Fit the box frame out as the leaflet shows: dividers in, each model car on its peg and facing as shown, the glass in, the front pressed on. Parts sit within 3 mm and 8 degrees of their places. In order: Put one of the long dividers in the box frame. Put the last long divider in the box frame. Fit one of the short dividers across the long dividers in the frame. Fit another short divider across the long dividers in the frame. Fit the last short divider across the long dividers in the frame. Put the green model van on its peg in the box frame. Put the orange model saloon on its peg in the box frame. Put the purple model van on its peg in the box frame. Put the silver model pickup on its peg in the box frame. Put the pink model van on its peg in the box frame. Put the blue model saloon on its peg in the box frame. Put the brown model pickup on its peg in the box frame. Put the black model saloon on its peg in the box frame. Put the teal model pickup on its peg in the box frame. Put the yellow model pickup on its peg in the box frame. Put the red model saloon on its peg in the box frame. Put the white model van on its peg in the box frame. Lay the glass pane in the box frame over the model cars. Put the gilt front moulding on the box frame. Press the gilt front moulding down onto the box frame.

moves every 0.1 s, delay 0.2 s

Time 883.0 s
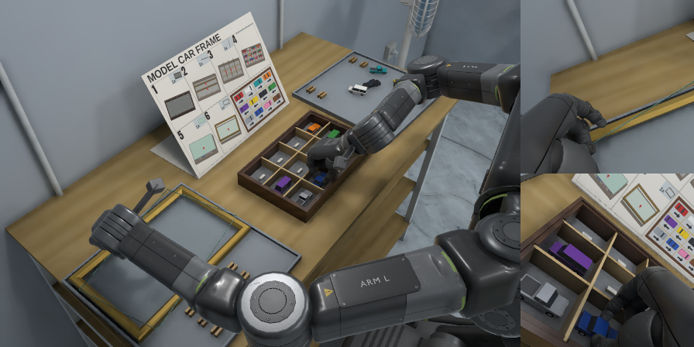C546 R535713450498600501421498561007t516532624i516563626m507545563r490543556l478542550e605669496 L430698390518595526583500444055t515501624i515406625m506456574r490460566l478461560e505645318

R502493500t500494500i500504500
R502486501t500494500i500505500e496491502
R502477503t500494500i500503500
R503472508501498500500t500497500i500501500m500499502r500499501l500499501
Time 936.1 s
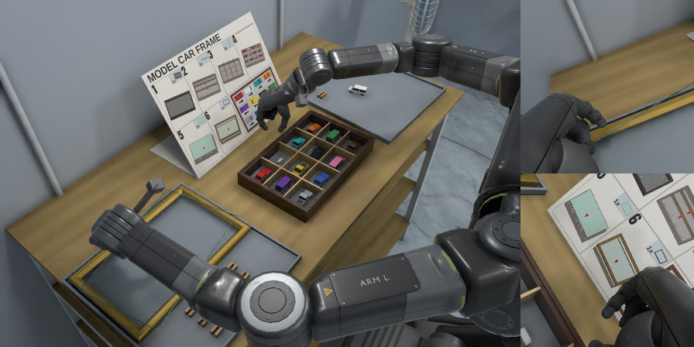C546 R508702493501600505401500512015t515526625i515568625m507544573r490541565l479538558e609655503 L430698390518595526583500444055t515501624i515406625m506456574r490460566l478461560e505645318

R536499556502474501500
R540499552503474501500
R544500550503474501500
R547499547503474501500
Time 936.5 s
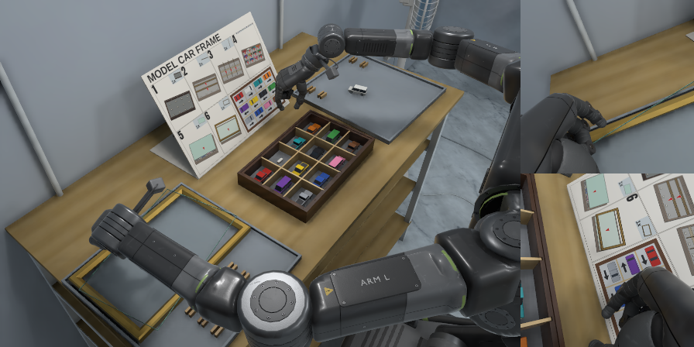C546 R519702514498600508402500481015t515526625i515568625m506544574r490541566l479539559e619654507 L430698390518595526583500444055t515501624i515406625m506456574r490460566l478461560e505645318

R549499544502473501500
R552499539502473501500
R555499536502474501500
R558500534503474501500e512494503
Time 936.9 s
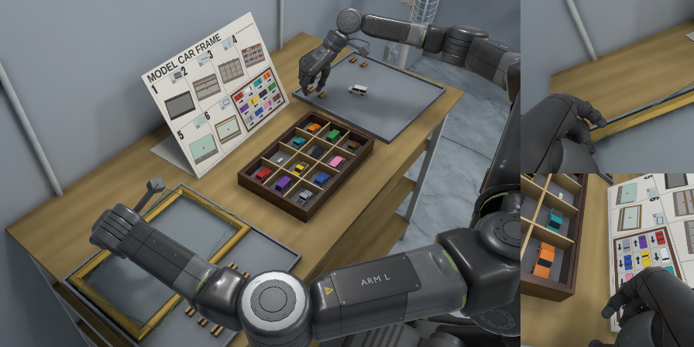C546 R540702534493599510417500444015t515526625i515568625m506544574r490541566l479539559e630654510 L430698390518595526583500444055t515501624i515406625m506456574r490460566l478461560e505645318

R559502531502474502500e507492504
R558508527502474502500
R554514522502476501500
R541516515501482500500
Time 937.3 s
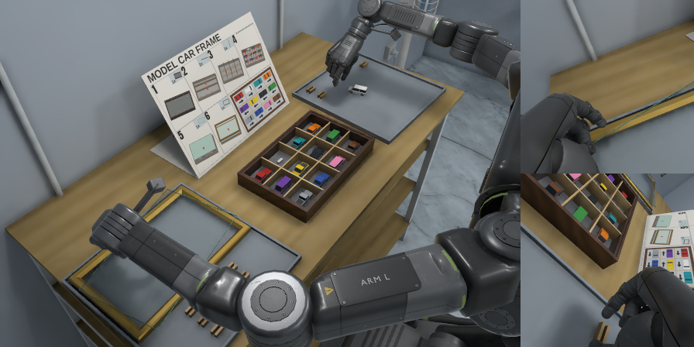C546 R563703547486599509442499419015t515526625i515568625m506544574r490541566l479539559e635652511 L430698390518595525583500444055t515501624i515406625m506456574r490460566l478461560e505645318

R526514508501489500500
R512508502
hold
R501499499
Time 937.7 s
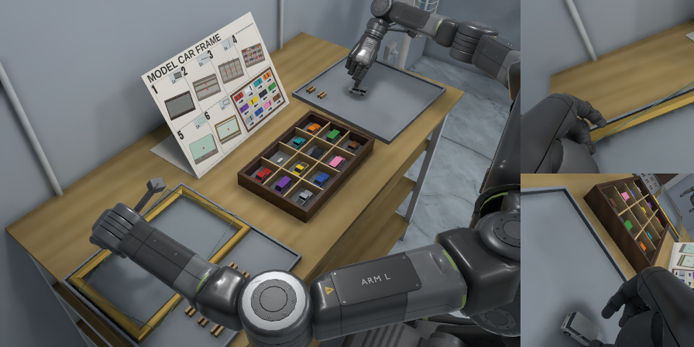C546 R575709552483598508457499410015t515526625i515568625m506544574r490541566l479539559e634653511 L430698391518595525583500444055t515501624i515406625m506456574r490460566l478461560e505645318

R501499499500500499500
hold
hold
R500503499
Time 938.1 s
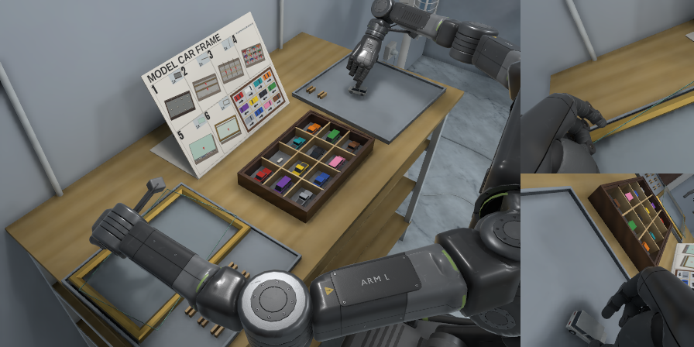C546 R575709552484598507457500410015t515526625i515568625m506544574r490541566l479539559e634653510 L430698390518595525583500444055t515501624i515406625m506456574r490460566l478461560e505645318

R500506499
R500508499
R500507499
R500504499
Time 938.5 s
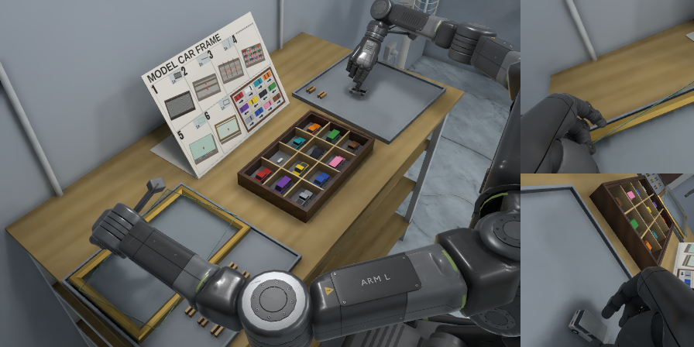C546 R575711552484598507457500410015t515526625i515568625m506544574r490541566l479539559e633654510 L430698390518595525583500444055t515501624i515406625m506456574r490460566l478461560e505645318

hold
R501499499
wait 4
R500498498
hold
hold
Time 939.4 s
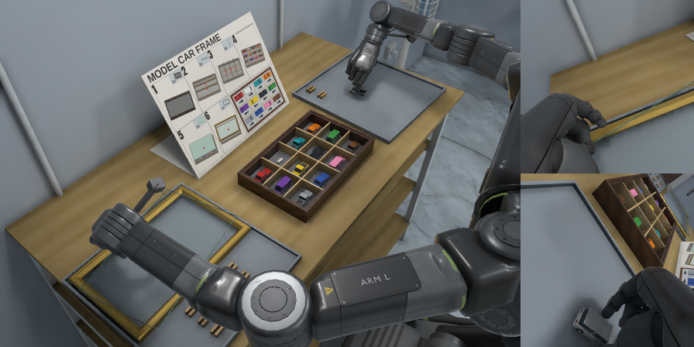C546 R575713552484598507457500410015t515526625i515568625m506544574r490541566l479539559e632655510 L430698390518595525583500444055t515501624i515406625m506456574r490460566l478461560e505645318

hold
Rt500506500i500495500
hold
R501500499t500506500i500495500
Rt500502500i500497500
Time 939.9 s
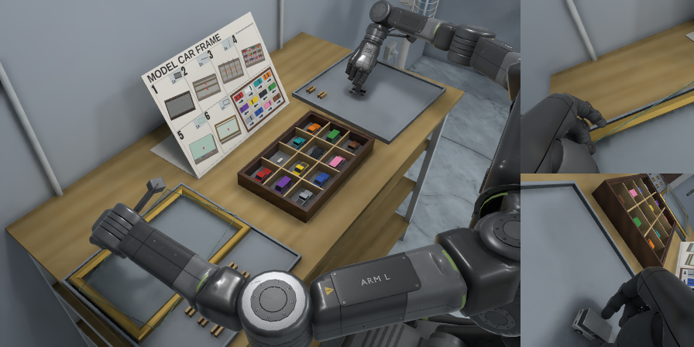C546 R575713551484598508457500410009t515530625i515565626m506544574r490541566l479539559e633655510 L430698390518595525583500444055t515501624i515406625m506456574r490460566l478461560e505645318

R500500499t500506498i500495498m500500499r500500499
R500500499t500511496i501490496m500500497r500500497l500500498
Rt501515495i502487495
R501497499m500500497r500500497l501500497
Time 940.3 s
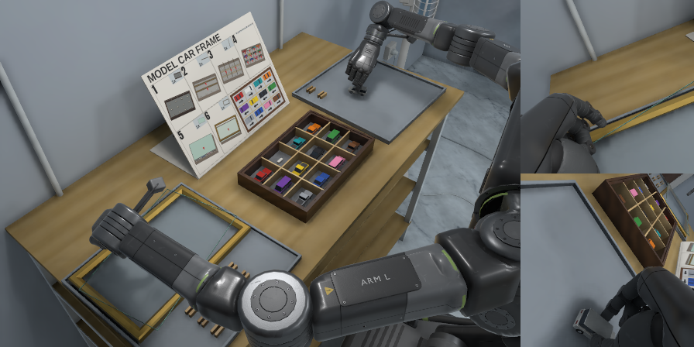C546 R575713551484598507457500410006t515532624i515562625m506544573r490541565l479539559e632655510 L430698390518595525583500444055t515501624i515406625m506456574r490460566l478461560e505645318

R501491499t501513496m500500497r500500497
R500484499m500500497l501501498
R498476498500501500500m500500497r500500497l500500498
R492472496500504500500
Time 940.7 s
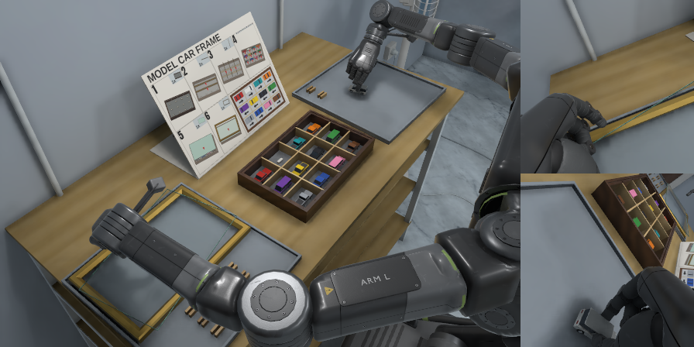C546 R575711552484598508457500410005t515533624i516562625m506544569r490540561l479540556e633654510 L430698391518595525583500444055t515501624i515406625m506456574r490460566l478461560e505645318

R476476491500512500500m500500497r500500497l500500498
R459486485500520500500
R445494478500526500500t502513496m500500497r500501498l500501498e500502499
R439497473500529500500
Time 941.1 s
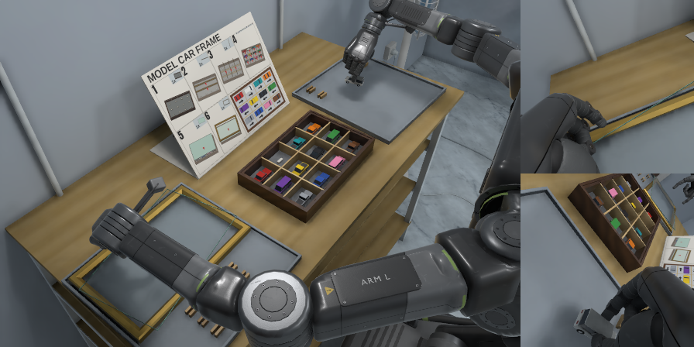C546 R569703550485598509448500415005t515533624i516562625m506544566r490540559l479540553e635652511 L430698390518595525583500444055t515501624i515406625m506456574r490460566l478461560e505645318

R438498467500531501500m500501498r499501499
R441499463500531501500
R445499458500531501500i502488497m500501499r500501499l500501499
R449499453501531501500e486499498
